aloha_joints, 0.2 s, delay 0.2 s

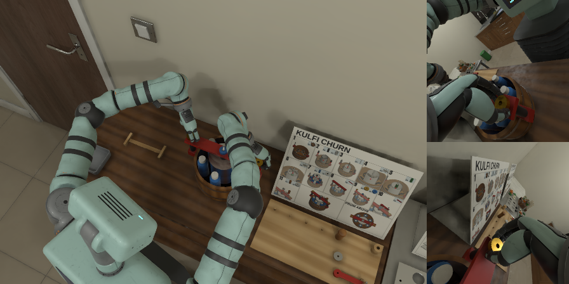R joints 122 21 -114 57 146 -121 173, 596 -87 205, 0 0 -100, 13 -99 0, 23, tips 13 22 104, 18 56 105, 3 58 105. L joints 90 58 -68 76 160 -101 -44, 536 163 210, 1 0 -100, 37 93 0, 23, tips 13 -22 104, 18 -58 106, 4 -57 105. Torso joints 214. Base. Camera 64 -360 1352, 38 33 -86, 61 -79 -4
[1.577, 1.011, -1.184, 1.320, 2.790, -1.759, -0.768, 0.28, 0.013, -0.022, 0.104, 0.018, -0.058, 0.106, 0.004, -0.057, 0.105, 2.129, 0.372, -1.987, 0.998, 2.549, -2.105, 3.025, 0.28, 0.013, 0.022, 0.104, 0.018, 0.056, 0.105, 0.003, 0.058, 0.105, 0.214, 0.000, 0.000, 0.000]

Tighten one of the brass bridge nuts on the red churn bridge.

[1.559, 1.089, -1.186, 1.447, 2.657, -1.543, -0.609, 0.31, 0.013, -0.021, 0.104, 0.018, -0.060, 0.106, 0.004, -0.059, 0.105, 2.134, 0.478, -1.911, 1.203, 2.327, -1.978, 2.868, 0.30, 0.013, 0.021, 0.104, 0.018, 0.058, 0.105, 0.003, 0.059, 0.105, 0.214, 0.000, 0.000, 0.000]
